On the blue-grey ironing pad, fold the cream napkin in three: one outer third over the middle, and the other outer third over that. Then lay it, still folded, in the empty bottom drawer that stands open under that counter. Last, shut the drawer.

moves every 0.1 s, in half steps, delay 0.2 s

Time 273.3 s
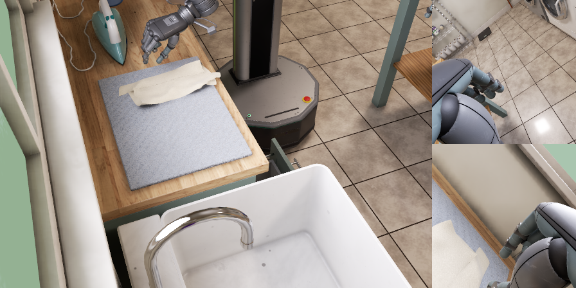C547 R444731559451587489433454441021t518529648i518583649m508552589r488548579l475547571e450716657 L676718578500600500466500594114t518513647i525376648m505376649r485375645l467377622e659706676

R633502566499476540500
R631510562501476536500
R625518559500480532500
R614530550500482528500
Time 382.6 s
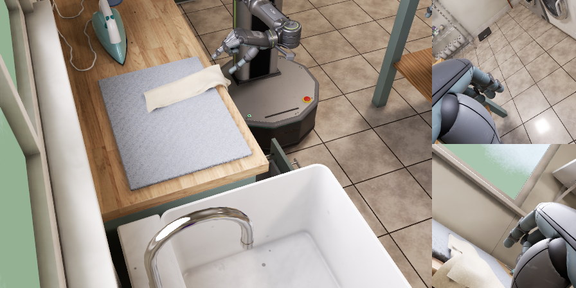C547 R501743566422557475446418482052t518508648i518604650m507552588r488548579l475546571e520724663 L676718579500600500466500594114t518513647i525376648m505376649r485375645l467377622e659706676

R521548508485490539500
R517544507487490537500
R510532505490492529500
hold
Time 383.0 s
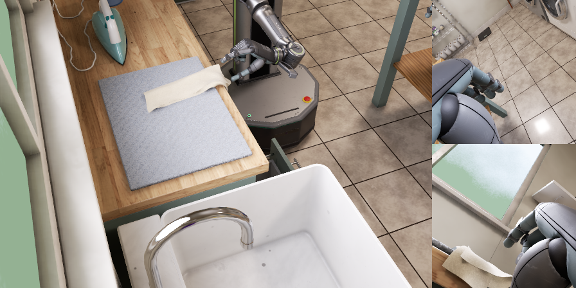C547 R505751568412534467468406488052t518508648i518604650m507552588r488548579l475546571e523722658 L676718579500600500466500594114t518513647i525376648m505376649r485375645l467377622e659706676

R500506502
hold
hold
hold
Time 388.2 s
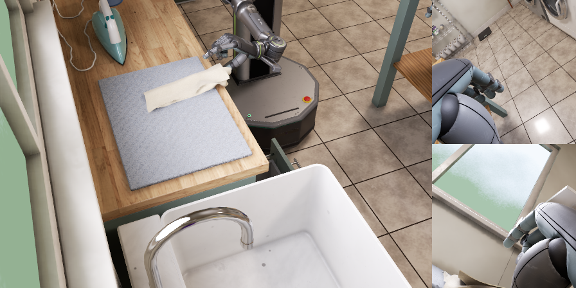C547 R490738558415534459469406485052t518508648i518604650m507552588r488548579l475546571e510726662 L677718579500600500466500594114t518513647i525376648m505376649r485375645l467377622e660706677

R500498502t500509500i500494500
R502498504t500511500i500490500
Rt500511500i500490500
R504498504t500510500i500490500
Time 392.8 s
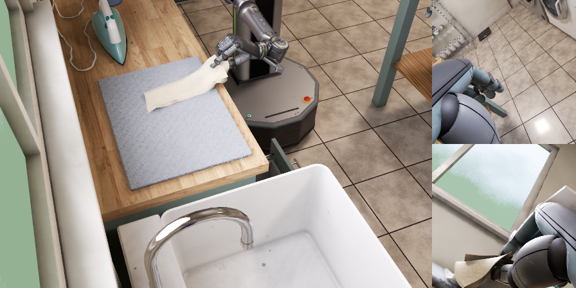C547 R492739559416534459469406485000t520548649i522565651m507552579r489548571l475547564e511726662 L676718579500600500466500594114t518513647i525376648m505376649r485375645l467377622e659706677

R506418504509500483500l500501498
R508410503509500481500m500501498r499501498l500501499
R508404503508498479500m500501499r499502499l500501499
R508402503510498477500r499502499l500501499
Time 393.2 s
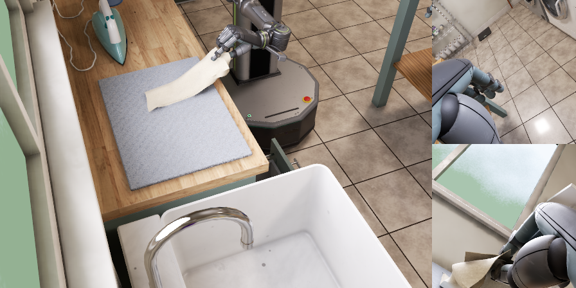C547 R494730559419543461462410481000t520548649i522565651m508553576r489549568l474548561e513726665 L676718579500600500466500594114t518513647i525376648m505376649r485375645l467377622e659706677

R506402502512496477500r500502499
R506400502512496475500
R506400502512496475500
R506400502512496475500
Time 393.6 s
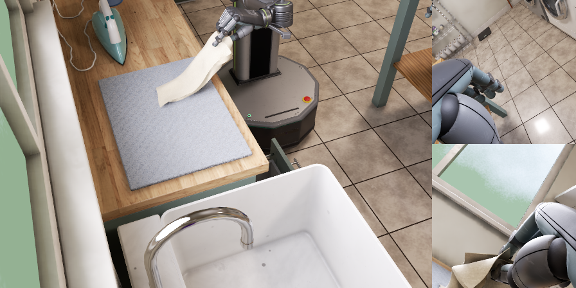C547 R495716559425555463451417475000t520548649i522565651m507554575r488551567l474550560e515726665 L676718579500600500466500594114t518513647i525376648m505376649r485375645l467377622e659706677

R506402500512496475500
R506402498512494477500
R504404498510492479500
R504402498510492479500
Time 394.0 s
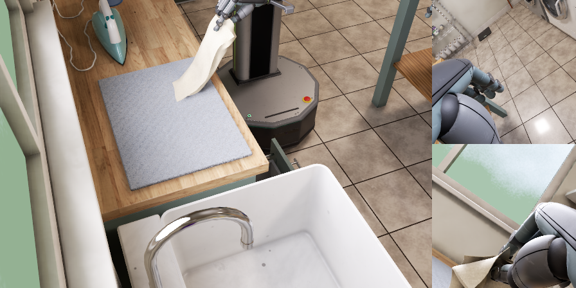C547 R497701559435567466440426468000t520548649i522565651m507554575r488551567l474550560e518724659 L676718579500600500466500594114t518513647i525376648m505376649r485375645l467377622e659706677

R504404496511492481500
R504410496511492481500t501526490
R504424496511492485500
R502448498507494489500
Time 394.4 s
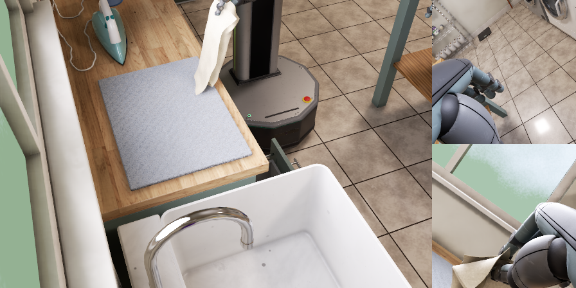C547 R498687558444576467434435462000t520548649i522565651m507554575r488551567l474550560e518720647 L676718579500600500466500594114t518513647i525376648m505376649r485375645l467377622e659706677

hold
hold
hold
hold
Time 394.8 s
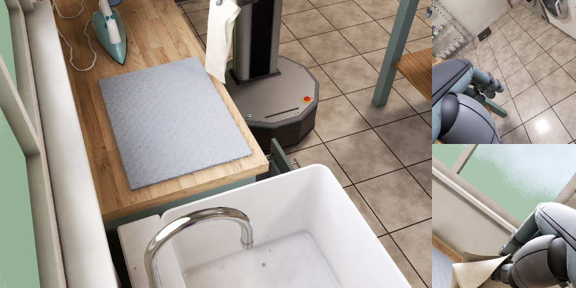C547 R499679558450581469432441457000t520548649i522565651m507554575r488551567l474550560e517715637 L676718578500600500466500594114t518513647i525376648m505376649r485375645l467377622e659706677

hold
hold
hold
hold
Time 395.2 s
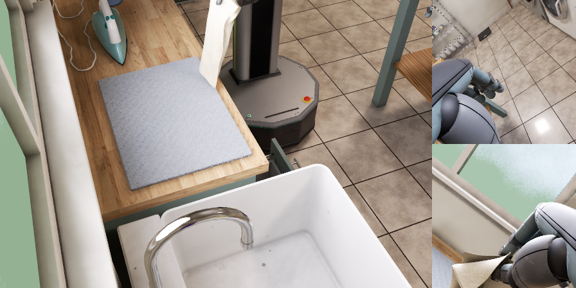C547 R499679558450581469432441457000t520548649i522565651m507554575r488551567l474550560e517715636 L676718579500600500466500594114t518513647i525376648m505376649r485375645l467377622e659706677

hold
hold
hold
hold
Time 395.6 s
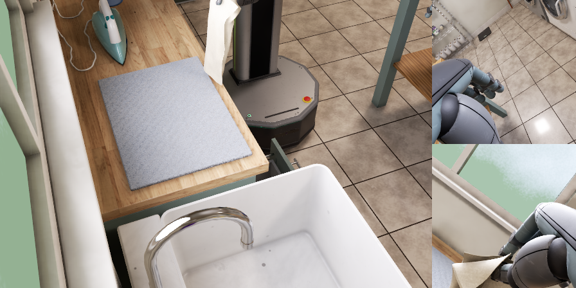C547 R499679558450581469432441457000t520548649i522565651m507554575r488551567l474550560e517715636 L676718579500600500466500594114t518513647i525376648m505376649r485375645l467377622e659706677

hold
hold
hold
hold
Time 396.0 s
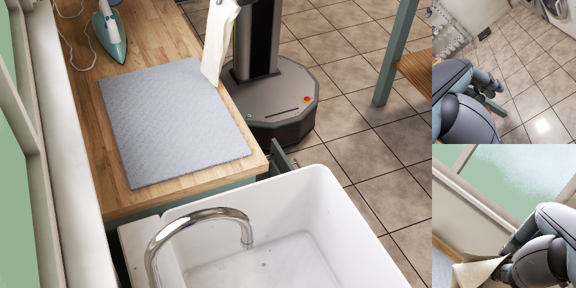C547 R499679558450581469432441457000t520548649i522565651m507554575r488551567l474550560e517715636 L676718579500600500466500594114t518513647i525376648m505376649r485375645l467377622e659706677

hold
hold
hold
hold
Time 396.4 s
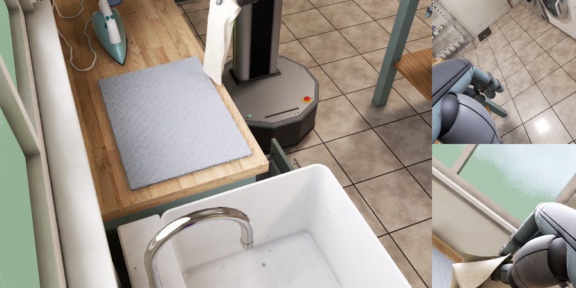C547 R499679558450581469432441457000t520548649i522565651m507554575r488551567l474550560e517715636 L676718579500600500466500594114t518513647i525376648m505376649r485375645l467377622e659706677

hold
hold
R520498496502490498500
R543500491504478496500
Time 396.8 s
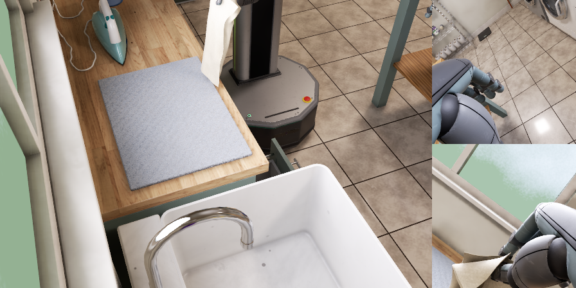C547 R499679558450581469432441457000t520548649i522565651m507554575r488551567l474550560e517715636 L676718579500600500466500594114t518513647i525376648m505376649r485375645l467377622e659706677

R571500483506466494500
R587502477507458491500
R594506471507452491500
R596510465507450489500
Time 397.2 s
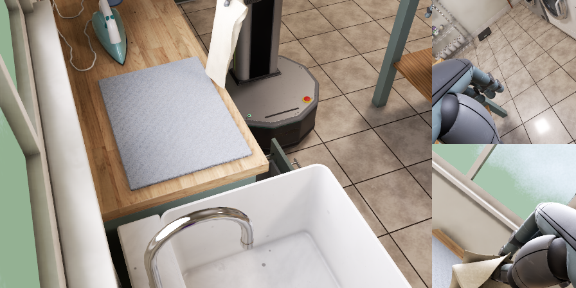C547 R506679555455582465436443448000t520548649i522565651m507554575r488551567l474550560e520715637 L676718579500600500466500594114t518513647i525376648m505376649r485375645l467377622e659706677

R589518457507450491500
R583524452510448493500
R574532444510448495500
R568538439510448495500
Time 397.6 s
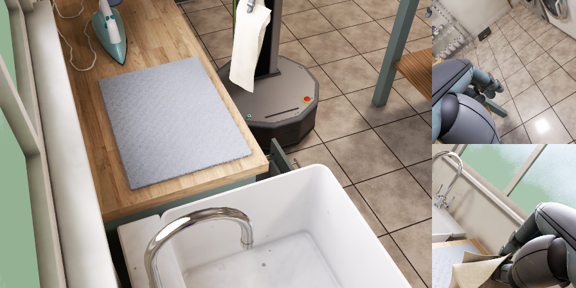C547 R521682549469586459450449431000t520548649i522565651m507554575r488551567l474550560e525714639 L676718579500600500466500594114t518513647i525376648m505376649r485375645l467377622e659706677

R561546433510448495500
R557554430510448497500
R551564430510448497500
R545574432512448497500
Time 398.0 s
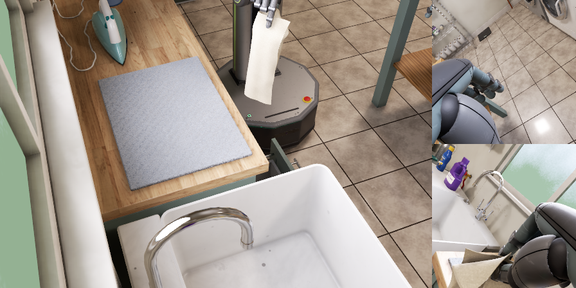C547 R533688539481589458470454416000t520548649i522565651m507554575r488551567l474550560e521714636 L676718579500600500466500594114t518513647i525376648m505376649r485375645l467377622e659706677

R538588439512454497500
R532600443510460499500
R524612452510468499500
R519618460510472499500
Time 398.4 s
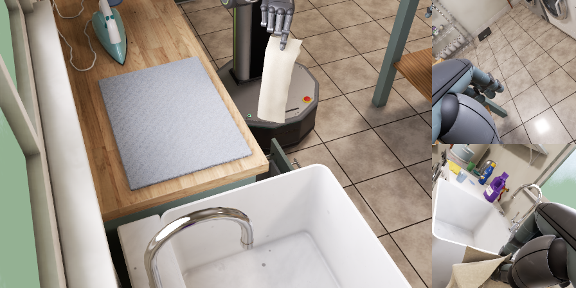C547 R541700528492592460493460409000t520548649i522565651m507554575r488551567l474550560e511714631 L676718579500600500466500594114t518513647i525376648m505376649r485375645l467377622e659706677

R511622465510474499500
R510622469508474499500
R508616473508476499500
R504604478506480500500
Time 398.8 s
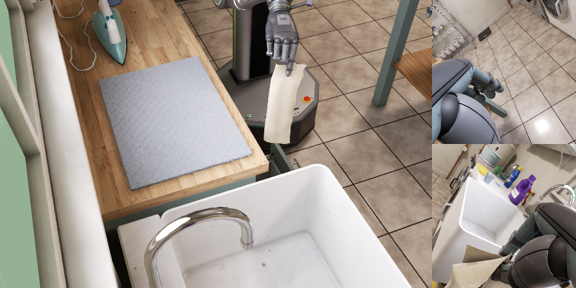C547 R545719522497594465508466406000t520548649i522565651m507554575r488551567l474550560e505714631 L676718579500600500466500594114t518513647i525376648m505376649r485375645l467377622e659706677

R501572484504486500500
R499540492
hold
R498504502
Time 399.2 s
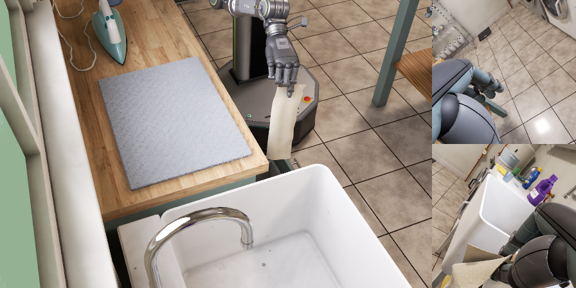C547 R546734518500595469518469407000t520548649i522565651m507554575r488551567l474550560e501715632 L676718578500600500466500594114t518513647i525376648m505376649r485375645l467377622e659706677

hold
hold
hold
hold
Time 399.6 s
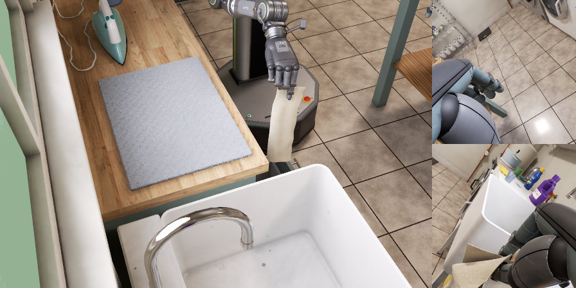C547 R546735518501595469518469407000t520548649i522565651m507554575r488551567l474550560e501715632 L676718579500600500466500594114t518513647i525376648m505376649r485375645l467377622e659706677

hold
hold
hold
hold
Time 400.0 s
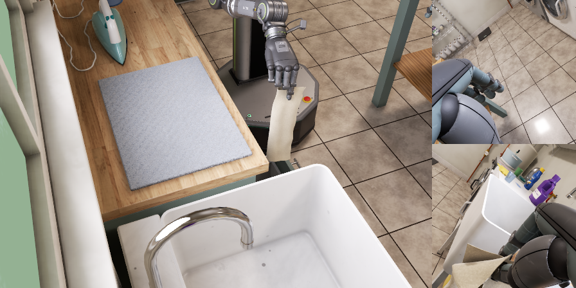C547 R546735518501595468518469407000t520548649i522565651m507554575r488551567l474550560e501715632 L676718579500600500466500594114t518513647i525376648m505376649r485375645l467377622e659706677

hold
hold
hold
hold
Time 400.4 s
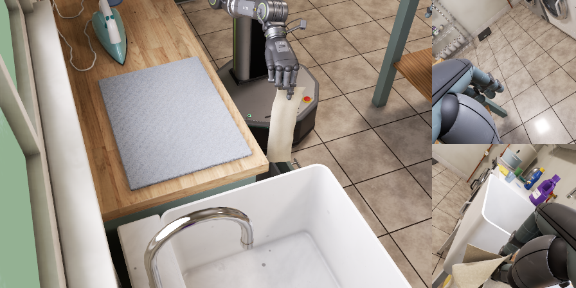C547 R546735518501595468518469407000t520548649i522565651m507554575r488551567l474550560e501715632 L676718579500600500466500594114t518513647i525376648m505376649r485375645l467377622e659706677

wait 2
R500500502 L498500502
R500506502e504504494 L498506502e500504496
R500514502e504512494 L498514502e500514496
R498522502e502524494 L500524502e502524496
R498532502e502532494 L500532502e502532496
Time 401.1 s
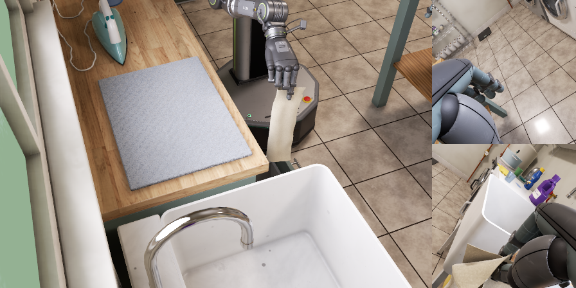C547 R546735518501595468518469407000t520548649i522565651m507554575r488551567l474550560e501715632 L676719579500600500466500594114t518513647i525376648m505376649r485375645l467377622e659706677

R498540502e502542494 L500540502e502542496
R500550502e502548496 L500550502e500550496
R500558502e504554496 L498558502e498554498
R500566502e504556498 L498566502e496558500
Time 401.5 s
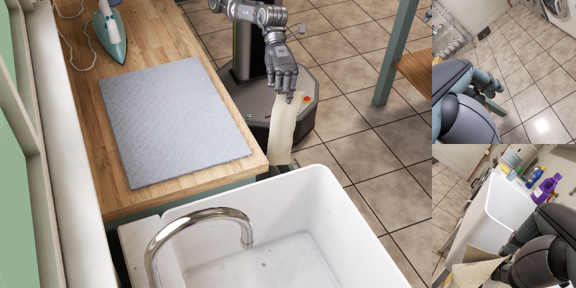C547 R546740518501595469518469407000t520548649i522565651m507554575r488551567l474550560e501720632 L676724579500600500466500594114t518513647i525376648m505376649r485375645l467377622e659711677

R500564502e502556498 L498564502e498558498
R498562502e502556498 L500562502e498558498
R498556502e502556496 L500556502e500556496
R498556502e502556496 L500554502e500556496
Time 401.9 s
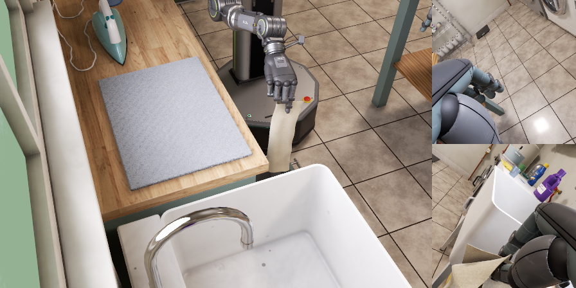C547 R546750518501595469518469407000t520548649i522565651m507554575r488551567l474550560e501729632 L676734579500600500466500594114t518513647i525376648m505376649r485375645l467377622e659720677

R498554502e502556494 L498554502e500556496
R500556502e502556496 L498556502e500556496
R500556502e504556496 L498558502e500556496
R500556502e504556496 L500556502e500556496
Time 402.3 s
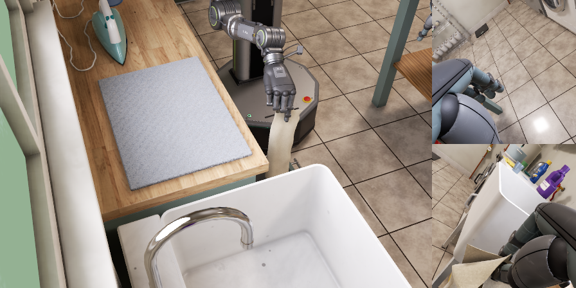C547 R546759518501595468518469407000t520548649i522565651m507554575r488551567l474550560e501738632 L676743579500600500466500594114t518513647i525376648m505376649r485375645l467377622e659730677

R500556502e502556496 L500558502e500556496
R500556502e502556496 L500554502e500556496
R500558502e502556496 L498556502e500556496
R498556502e502556496 L498556502e500556496
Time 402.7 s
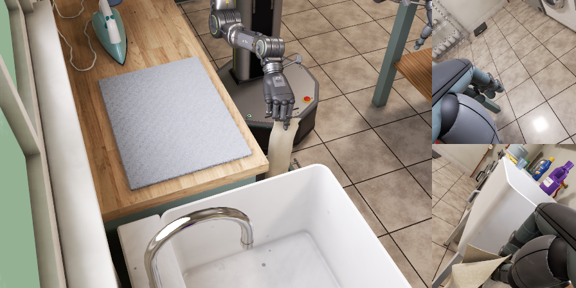C547 R546769518501595468518469407000t520548649i522565651m507554575r488551567l474550560e501747632 L676752579500600500466500594114t518513647i525376648m505376649r485375645l467377622e659739677

R498554502e502556496 L498556500e500556496
R498554502e502556494 L500554500e502556496
R500556502e502556496 L500556502e500556496
R500556502e502556496 L500556502e500556496
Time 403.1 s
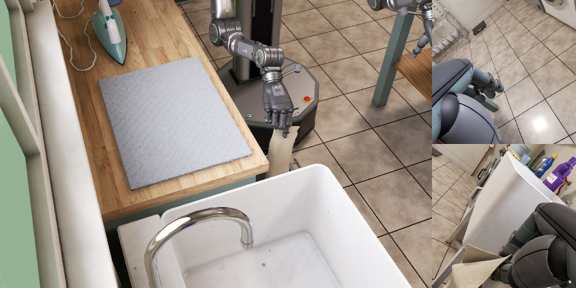C547 R546778518501595468518469407000t520548649i522565651m507554575r488551567l474550560e501756632 L676761579500600500466500594114t518513647i525376648m505376649r485375645l467377622e659748677

R500554502e502554496 L500554502e500556496
R500556502e502554496 L500556502e500556498
R500554502e502554496 L498554502e500556496
R498554502e502554494 L498554502e500556496
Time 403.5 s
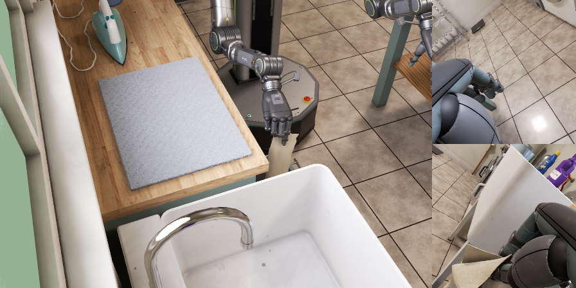C547 R546787518501595468518469407000t520548649i522565651m507554575r488551567l474550560e501765632 L676770579500600500466500594114t518513647i525376648m505376649r485375645l467377622e659757677

R498554502e502556496 L498556502e500556496
R498556500e502556496 L500556502e500556496
R500558500e502556496 L500556502e500556498
R500556500e502556496 L500556502e500556498
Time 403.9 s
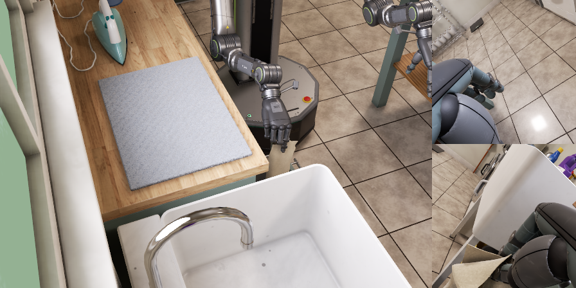C547 R546796518501595469518469407000t520548649i522565651m507554575r488551567l474550560e501774632 L676779579500600500466500594114t518513647i525376648m505376649r485375645l467377622e659766677

R500554502e502556496 L500556502e500556496
R500556502e502556496 L498556502e500556496
R500554502e502556496 L498554502e500556496
R500556502e502556496 L498556500e500556496
